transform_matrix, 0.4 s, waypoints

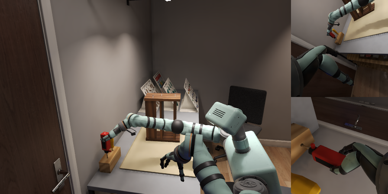R 850 -134 206, 81 -23 -55, 28 96 2, 37, tips 14 14 104, 18 63 105, 4 64 105. L 417 218 283, 4 -3 -100, -76 64 -5, 81, tips 12 11 103, 18 -87 105, 4 -90 106. Base. Camera 361 919 821, 21 -93 -31, -98 -20 -4
right matrix: -0.519 0.284 0.806 0.850 0.172 0.959 -0.227 -0.134 -0.838 0.021 -0.546 0.206; gripper: 0.037; thumb: 0.014 0.014 0.104; index: 0.018 0.063 0.105; middle: 0.004 0.064 0.105
left matrix: -0.644 -0.764 0.037 0.417 -0.765 0.643 -0.032 0.218 0.001 -0.049 -0.999 0.283; gripper: 0.081; thumb: 0.012 0.011 0.103; index: 0.018 -0.087 0.105; middle: 0.004 -0.090 0.106
base: 0.000 0.000 0.000

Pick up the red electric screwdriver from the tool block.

right matrix: -0.517 0.284 0.807 0.850 0.172 0.959 -0.227 -0.133 -0.838 0.022 -0.545 0.240; gripper: 0.022; thumb: 0.014 0.033 0.100; index: 0.017 0.050 0.102; middle: 0.004 0.058 0.103
left matrix: -0.644 -0.764 0.036 0.417 -0.765 0.643 -0.032 0.218 0.001 -0.048 -0.999 0.283; index: 0.018 -0.089 0.105
